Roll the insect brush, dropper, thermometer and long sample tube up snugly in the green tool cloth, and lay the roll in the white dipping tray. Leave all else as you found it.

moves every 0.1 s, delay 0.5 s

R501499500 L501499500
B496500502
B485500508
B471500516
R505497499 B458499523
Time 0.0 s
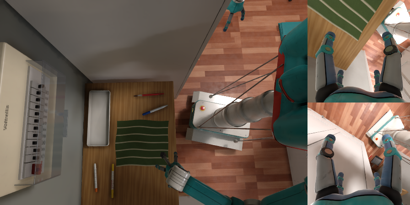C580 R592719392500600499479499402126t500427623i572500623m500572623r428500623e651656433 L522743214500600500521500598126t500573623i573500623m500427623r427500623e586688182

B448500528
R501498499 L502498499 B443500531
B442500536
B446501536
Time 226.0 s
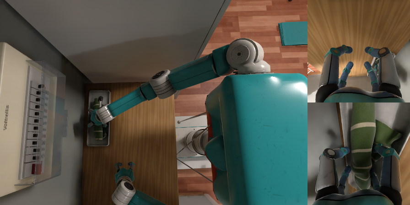C580 R425770279455589500565532431067t500462623i544500622m500543622r463500623e513699304 L467751216489595529429514431044t500529623i529500623m500471623r471500623e534716165

R504484500m500495501
R507478500m500490502
R510475500m500489501
R511475500m500493501e508510510
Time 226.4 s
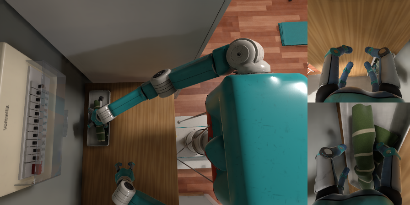C580 R426770278455590500565532431088t500453623i548500624m500555622r454500623e513700306 L467751216489595529429514431044t500529623i529500623m500471623r471500623e534716165

R507484500
hold
R501498500
hold
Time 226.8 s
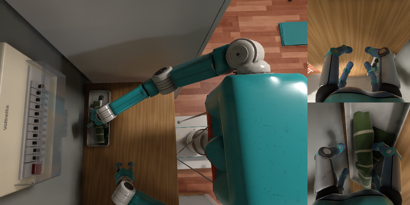C580 R427764279455589500565533431091t500452623i548500623m500556622r452500623e515703310 L467751216489595530429514431044t500529623i529500623m500471623r471500623e534716165

hold
R503498498
R509498494501498499500
R518498488501496498500e511511496
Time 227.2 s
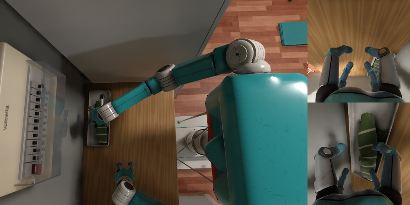C580 R430758278455589500565533431084t500452623i548500623m500549623r452500623e518706313 L467751216489595529429514431044t500529623i529500623m500471623r471500623e534716165

R526496484501496498500e518517493
R532494483501496498500e523520492
R536490485501496498500e527521491
R539487489e530521490
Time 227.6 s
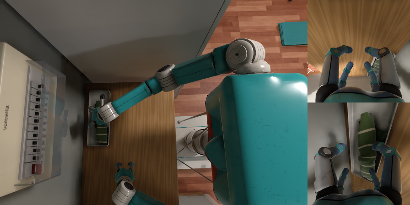C580 R431758278455590500565533431084t500452623i548500623m500549623r452500623e518706313 L467751216489595529429514431044t500529623i529500623m500471623r471500623e534716165

R539485495500499498500e531519489
R537484500500501497500e530517489
R533484505500502498500e528514489
R527486508500503498500e524510491
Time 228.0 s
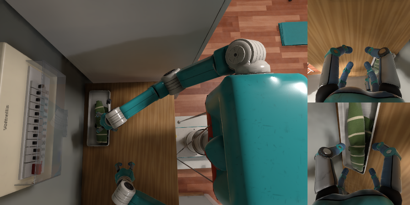C580 R442756271458591499570531436084t500452623i548500623m500549623r452500623e525712310 L467751216489595530429514431044t500529623i529500623m500471623r471500623e534716165

R522489507500503498500e518507493
R514492505e510504495
R506495503500501499500
R502498501
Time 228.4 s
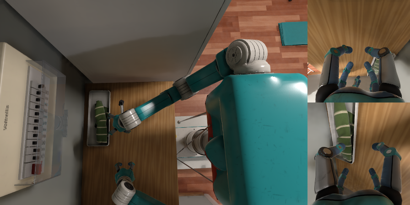C580 R459750269461592498571529436084t500452623i548500623m500549623r452500623e538721306 L467751216489595529429514431044t500529623i529500623m500471623r471500623e534716165

hold
hold
hold
hold
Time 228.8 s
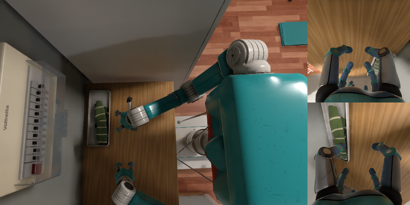C580 R467747272463593499570528434084t500452623i548500623m500549623r452500623e546724302 L467751216489595529429514431044t500529623i529500623m500471623r471500623e534716165

hold
hold
hold
hold
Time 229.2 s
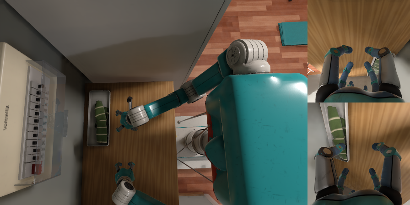C580 R467747272463593499570527434084t500452623i548500623m500549623r452500623e546724302 L467751216489595529429514431044t500529623i529500623m500471623r471500623e534716165

hold
hold
hold
hold
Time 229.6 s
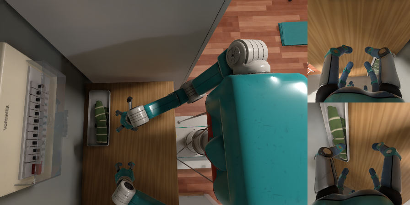C580 R467747272463593499570527434084t500452623i548500623m500549623r452500623e546724302 L467751216489595529429514431044t500529623i529500623m500471623r471500623e534716165

done
